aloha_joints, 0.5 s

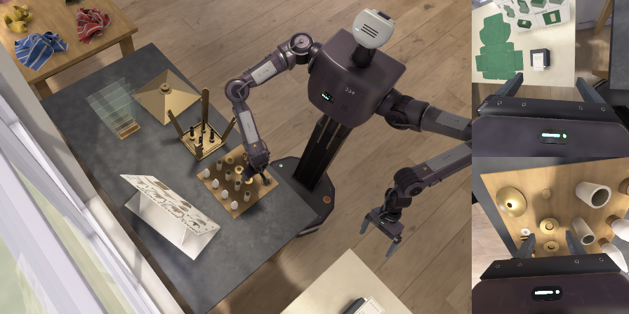R joints 71 23 -120 84 -61 -17 -107, 398 -159 55, -3 -17 -98, 98 -18 0, 62. L joints -2 119 -6 126 -54 -7 110, 450 425 397, 41 22 -88, -27 -90 -35, 110. Torso joints 944. Base. Camera 1126 221 1725, -40 -26 -88, -64 77 7
[-0.043, 2.085, -0.106, 2.197, -0.951, -0.130, 1.922, 1.00, 1.233, 0.404, -2.089, 1.462, -1.060, -0.302, -1.860, 0.56, 0.944, 0.000, 0.000, 0.000]

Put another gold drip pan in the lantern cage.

[-0.043, 2.085, -0.106, 2.197, -0.951, -0.130, 1.922, 1.00, 1.179, 0.365, -2.107, 1.372, -1.008, -0.300, -1.898, 0.56, 0.944, 0.000, 0.000, 0.000]
